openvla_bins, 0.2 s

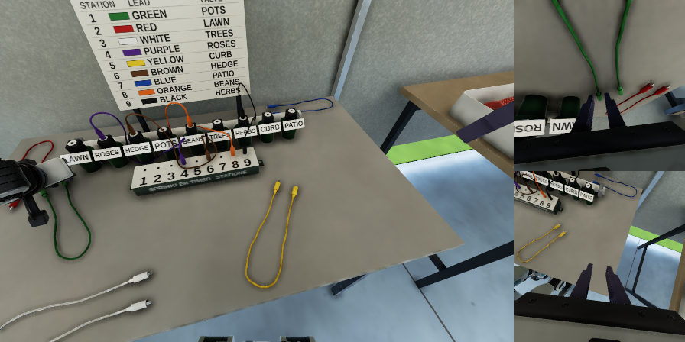R 368 -69 349, -15 37 92, 90 -33 28, 32. L -553 25 589, -43 3 90, -79 47 -40, 26. Base. Head 0 50. Camera 491, 0 -64 -76

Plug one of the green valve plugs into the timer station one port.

128 128 128 128 128 128 64 125 128 135 128 128 128 51 128 128 128 128 128
